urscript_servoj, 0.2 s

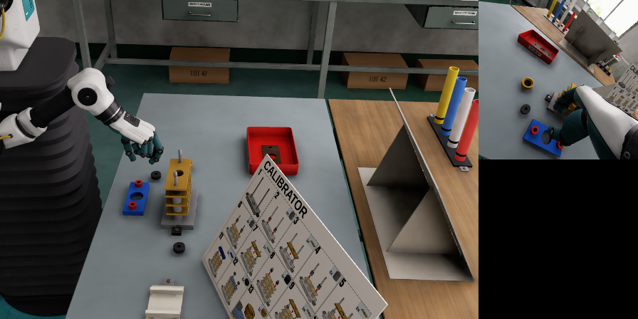R joints -11 9 134 3 -86 11, 357 -262 914, 0 1 -100, 99 -10 0, 34, tips 15 23 124, 23 71 125, 6 71 125, -10 40 66, -21 39 59. Torso joints 400. Base. Camera 498 -1347 1683, 8 81 -58, 100 -8 3
servoj([-0.1886, 0.1587, 2.3432, 0.0472, -1.4983, 0.1996])
rq_move(166)
set_thumb([0.015, 0.023, 0.124])
set_index([0.023, 0.071, 0.125])
set_middle([0.006, 0.071, 0.125])
set_ring([-0.010, 0.040, 0.066])
set_little([-0.021, 0.039, 0.059])
set_torso([0.400])
set_base([0.000, 0.000, 0.0000])

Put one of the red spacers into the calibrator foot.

servoj([-0.2530, 0.0930, 2.3154, -0.0015, -1.4086, 0.1578])
rq_move(160)
set_thumb([0.015, 0.021, 0.125])
set_index([0.023, 0.072, 0.125])
set_middle([0.006, 0.072, 0.126])
set_base([0.000, 0.000, 0.0001])
